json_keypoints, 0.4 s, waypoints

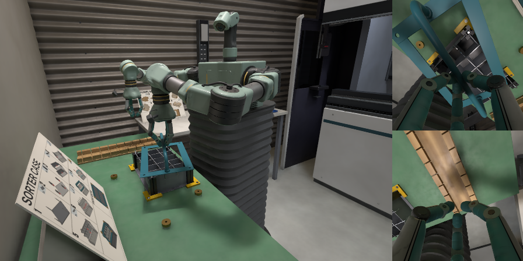R 351 -399 196, 0 -1 -100, -92 -40 0, 14, tips 0 -15 147, 13 7 147, -13 7 146. L 436 51 180, 0 1 -100, 89 -45 0, 3, tips 0 17 146, 5 -4 145, -5 -4 146. Base. Camera 816 700 472, -60 -73 -32, -77 64 -3
{"right": {"points": [350.8, -398.1, 315.9, 366.6, -392.2, 195.9, 335.6, -405.6, 195.9], "thumb": [0.0, -15.0, 146.7], "index": [12.8, 7.4, 146.8], "middle": [-13.1, 7.2, 146.4]}, "left": {"points": [435.9, 49.2, 300.4, 446.5, 45.3, 180.4, 425.6, 55.7, 180.5], "thumb": [0.0, 16.6, 146.1], "index": [5.2, -3.6, 145.4], "middle": [-5.0, -3.6, 145.6]}, "base": [0.0, 0.0, 0.000]}

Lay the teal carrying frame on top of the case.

{"right": {"points": [350.6, -398.1, 315.9, 366.4, -392.2, 195.9, 335.5, -405.6, 195.9], "thumb": [0.0, -14.2, 146.7], "index": [13.5, 7.0, 146.7], "middle": [-13.8, 7.1, 146.3]}, "left": {"points": [412.3, -29.5, 289.3, 429.0, -32.7, 169.2, 394.6, -25.5, 169.4], "thumb": [0.0, -4.0, 134.9], "index": [-18.4, 10.7, 125.9], "middle": [18.8, 11.1, 125.8]}, "base": [0.1, 0.0, 0.000]}
